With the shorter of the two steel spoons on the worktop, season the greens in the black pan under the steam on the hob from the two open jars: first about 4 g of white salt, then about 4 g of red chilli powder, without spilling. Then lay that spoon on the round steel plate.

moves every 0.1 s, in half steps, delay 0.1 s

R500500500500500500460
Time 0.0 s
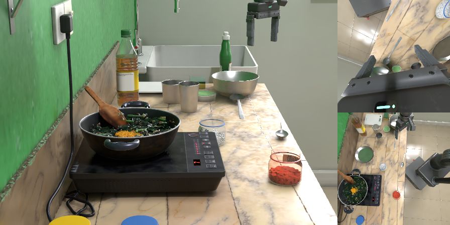C517 R578576706500600500428500431110e668486674

R502502498498502500460
R502506494498506498460
R507514486494514494460
R509524477490520491460
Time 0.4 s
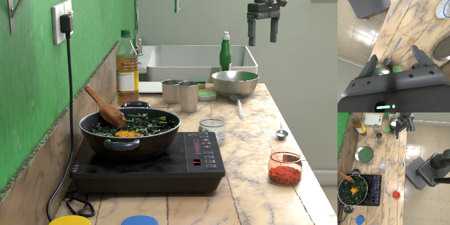C517 R579577705501600499426500433093e668486674

R516534471487528489460
R518538465485532489462
R520540463483534489500
R520538463481534491500
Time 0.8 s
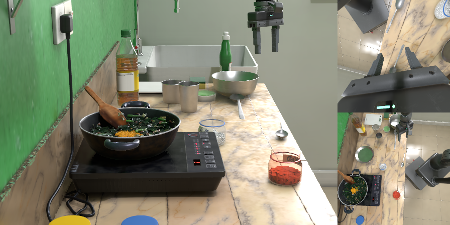C517 R582584699507599489414500448057e665487675

R520540465481534491500
R520540463480534493500
R520540463480534493500
R520538461480534495500
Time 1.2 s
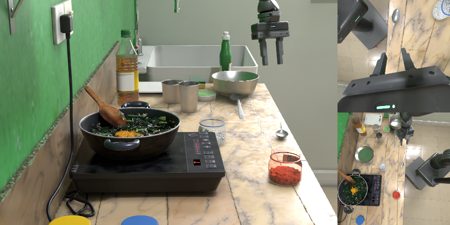C517 R586592692508596474405500470041e663487676

R518540461478534497500
R518544459478534499500
R516552461480534499500
R516564463482532499500
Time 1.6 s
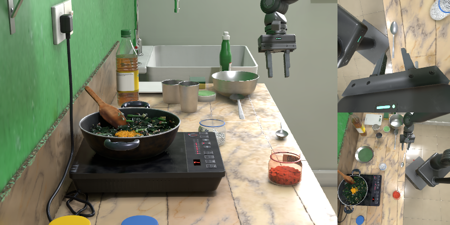C517 R589600684502591459400500494041e663487677

R514578471486530499500
R509592479490526501500
R505594486494520502500
R504590494498514500500
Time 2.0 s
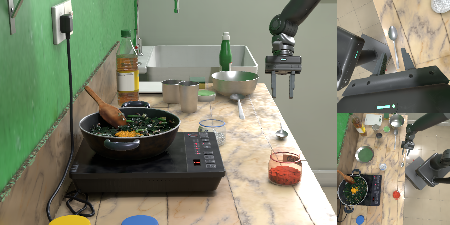C517 R592617678494587451401500513041e657489680

R504570500500508500500
R502548500
R500524500500502502500
hold
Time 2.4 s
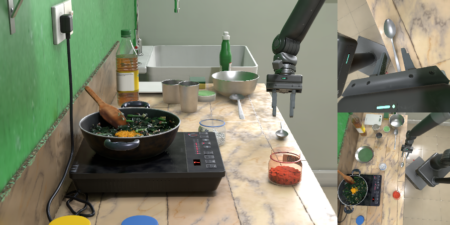C517 R592630678491587451402500518041e646493685

R500500500
hold
hold
R500504500
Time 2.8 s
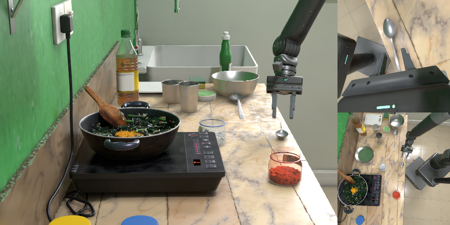C517 R592630678490587451402500519041e646494686

R500512500
R500522500
R500530502
R498530502
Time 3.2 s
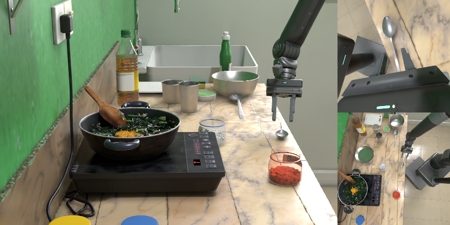C517 R592634678490587451402500519041e644495687

R498526500
R498518500
R500510500
hold
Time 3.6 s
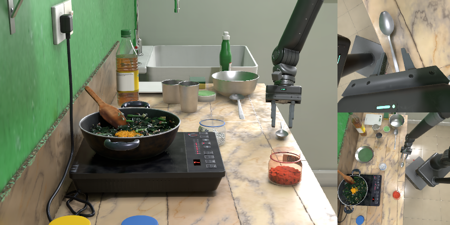C517 R592638678490587451402500519041e639497690

hold
R500500500500500500460
R500500500500500500460
R500500500500500500460
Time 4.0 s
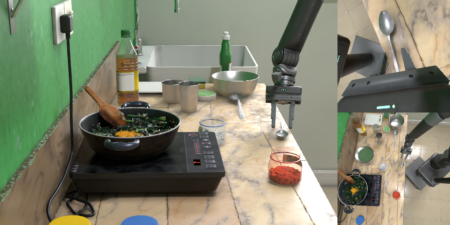C517 R592639678490587451402500519041e639498690

hold
R500500500500500500464
hold
hold
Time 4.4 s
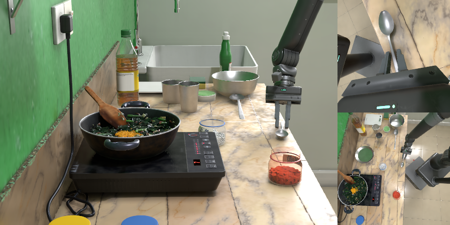C517 R592639678490587451402500519014e639498690

hold
hold
hold
R500488500502500498500
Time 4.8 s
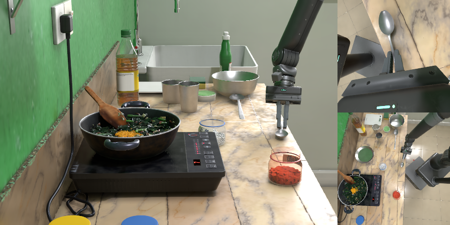C517 R592639678490587451402500519007e639498690

R500472500504500498500
R500444500508500498500
R500422500512500499500
R498402500518500497500
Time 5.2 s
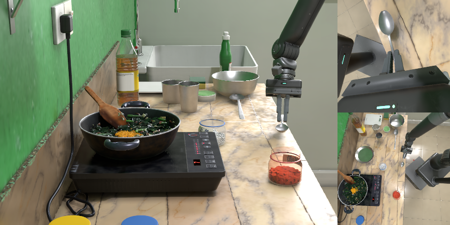C517 R592631678491589454402500519008e643495686

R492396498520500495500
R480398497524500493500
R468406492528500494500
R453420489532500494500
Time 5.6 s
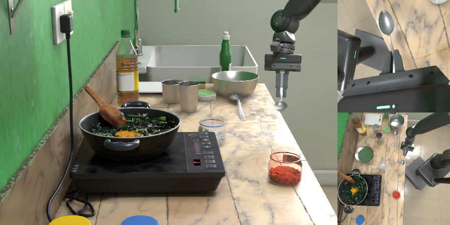C517 R589611678494595469402500519008e662487675

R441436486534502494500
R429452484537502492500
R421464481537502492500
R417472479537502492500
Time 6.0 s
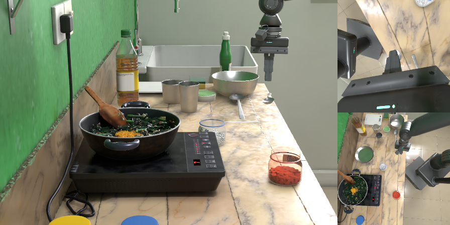C517 R577599675499600493402500520000e664487671

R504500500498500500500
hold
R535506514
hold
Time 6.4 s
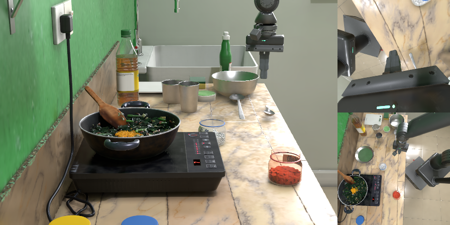C517 R575598674500600495402501520000e661487671

hold
R503502510498500502540
R507506522494500502540
R511510547490498501540
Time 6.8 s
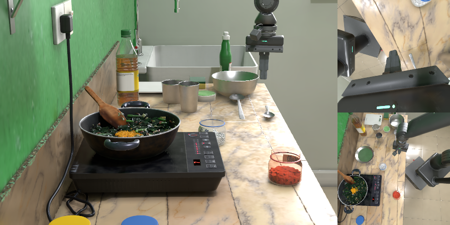C517 R576598676499600494402500520000e661487671

R516514569484498503540
R521518585480498505540
R523520592478498505538
R522522594478496505500
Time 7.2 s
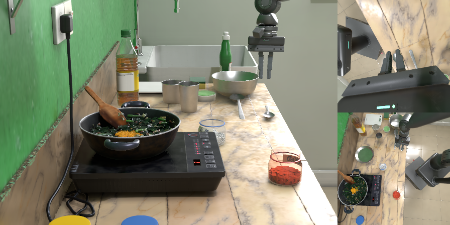C517 R579601689497598483402500518017e661487674

R522522594478496505500
R525524592476496503500
R523526592476498503500
R521532589478498505500
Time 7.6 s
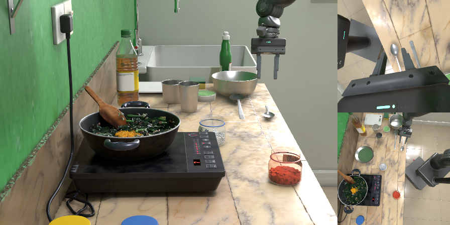C517 R584606708495594467401501516042e655490683

R519542585480498505500
R516558573482498503500
R515572557486498501500
R510580537490498501500
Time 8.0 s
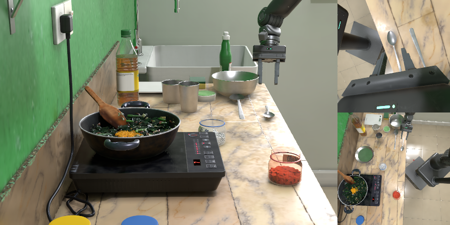C517 R587616724493588454401500514042e646496697

R505576522
R503558510498500500500
R502536504
R502516502
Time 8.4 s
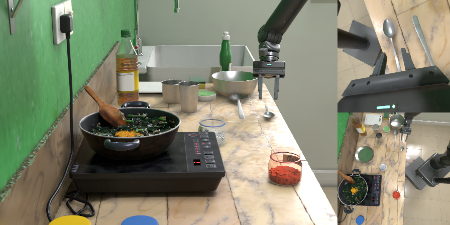C517 R588629728493586450401500514042e638504707

R500506500
hold
hold
R500504500
R500510498500498500500
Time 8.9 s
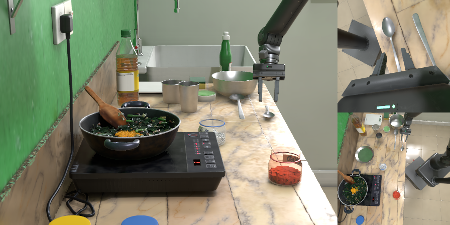C517 R588631728493587450401500514042e637505708

R498522496
R498528494500498500500
R498530496
R500524498
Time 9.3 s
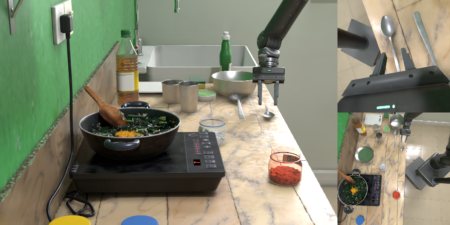C517 R588634728494587450401500513042e636506710

R500516498
R500510500
hold
hold
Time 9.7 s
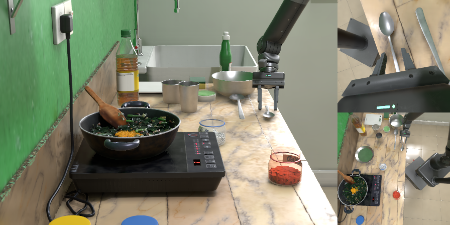C517 R588638727494587450401500513042e634508711

hold
R500500500500500500492
hold
hold
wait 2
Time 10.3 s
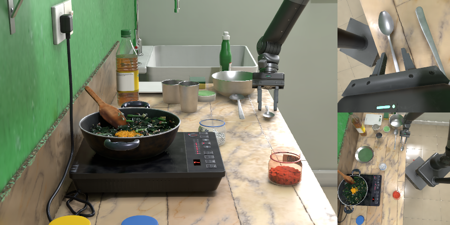C517 R588639727494587450401500513039e634508711

R500500500500500500492
hold
R500498500500500500492
hold
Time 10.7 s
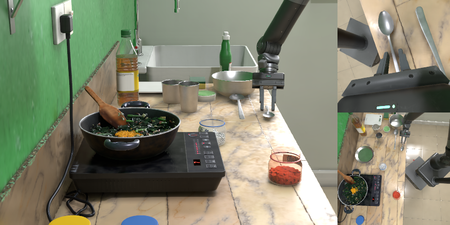C517 R588639727494587450401500513022e634508711

R500500500500500500492
hold
R500500500500500500496
hold
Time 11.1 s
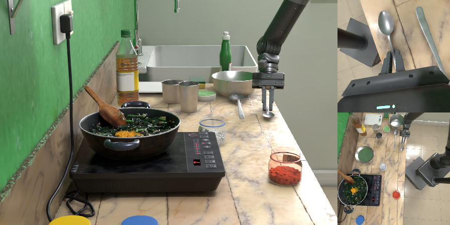C517 R588639727494587450401500513009e634508711

R500498498500500500497
hold
R500500500500500500497
hold
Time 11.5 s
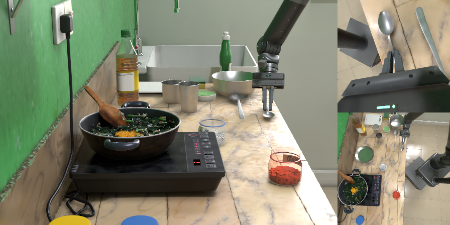C517 R588639727494587450401500513008e634508711

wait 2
R500488500502500500500
R500472500504500500500
R500444500510500499500
R500420500514500499500
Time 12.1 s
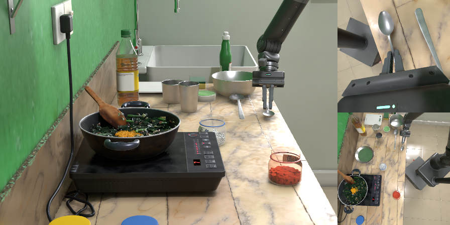C517 R588636727494587451401500513008e635507710

R496398496518498499500
R493394490520500497500
R483398477524500495500
R472406464528500496500
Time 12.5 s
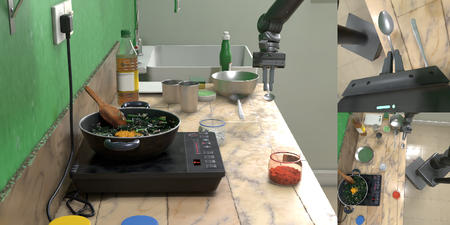C517 R587618727495592462401500512008e645497697

R459422449530500496500
R446438437532500496500
R438456428532500496500
R435466422532500496500
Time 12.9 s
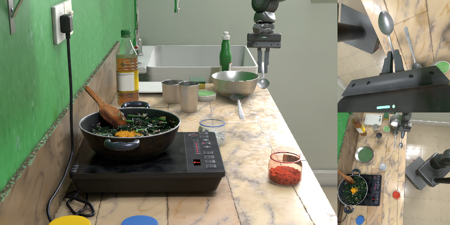C517 R580602717498598482401500513008e653490683

R433476418532500496500
R431478416530500496500
R433480416530500498500
R435482418530500498500
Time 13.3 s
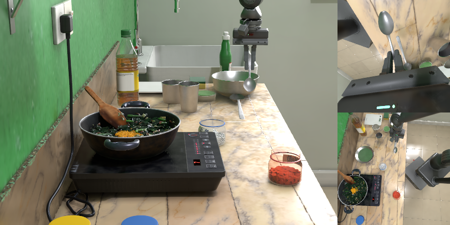C517 R566596701501600504401500512008e651490675

R435482414530500498500
R433484414530502496500
R433484412530502496500
R435488412530500496500e436536438
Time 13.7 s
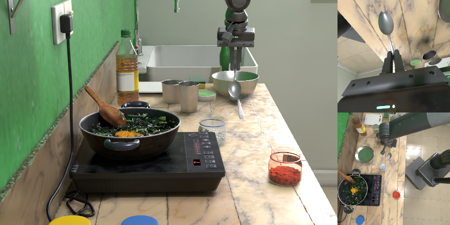C517 R553593684503597525401500513008e642493667

R439490416532500496500
R443496420532500496500
R456504435532500498500
R471512446530500498500
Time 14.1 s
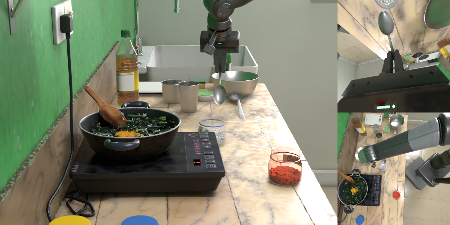C517 R541591667507589546401500514008e629501654

R486512467524500497500
R495510484516500497500
R498504496
hold
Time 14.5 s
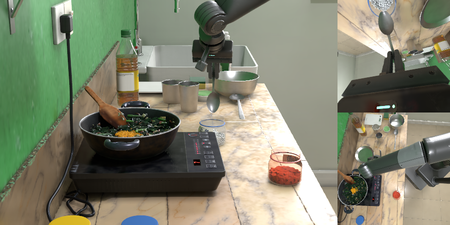C517 R536593660508579560401500514008e622508645

hold
hold
R502508500502500500500
R502520498
R504534498504500500500
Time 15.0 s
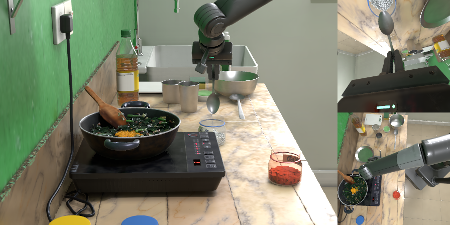C517 R536594659508579561401500514008e622508645

R504542498506500500500
R502548498
R500548498
R502546500498500500500
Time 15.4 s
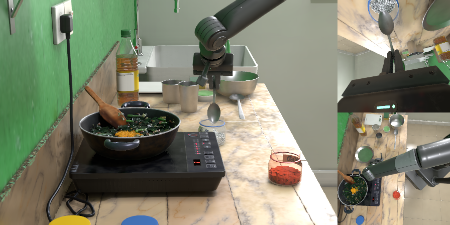C517 R537602659508577564401499513008e619511642

R500544498496500500500
R500538500490500501500
R500530500484500503500
R500524502476500503500
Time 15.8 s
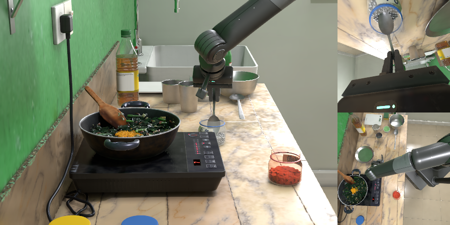C517 R537611659508578561401500514008e617514642

R500520500472500502500
R500514504470500504500
R502512506468500504500
R501504512470500504500
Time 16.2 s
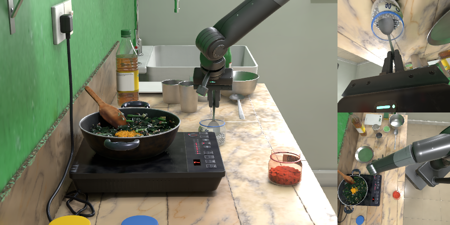C517 R537615659506588547401500514008e618511648

R501498514470500504500
R503492516472500504500
R503490518474500502500
R503490518476500503500
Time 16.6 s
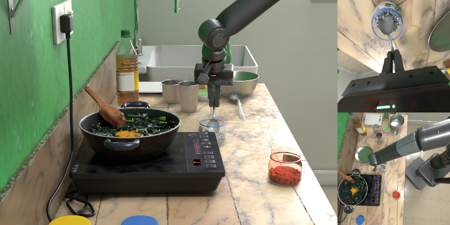C517 R537615662503596527401500514008e621507658

R501490518476500505500
R503492520472500504500
R503494520468500504500
R505498524466500504500
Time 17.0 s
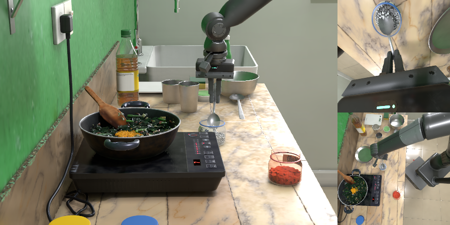C517 R538613665501599510401500513008e624504666

R503502522464500504500
R503504520462500504500
R501506518462500506500
R501506512462500506500
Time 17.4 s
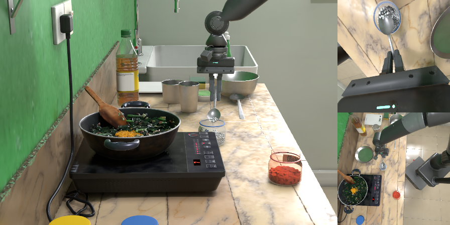C517 R538614670498599486401500514008e625503678

R502508508462500504500
R502510504460500504500
R502510500460500506500
R500508496462500506500
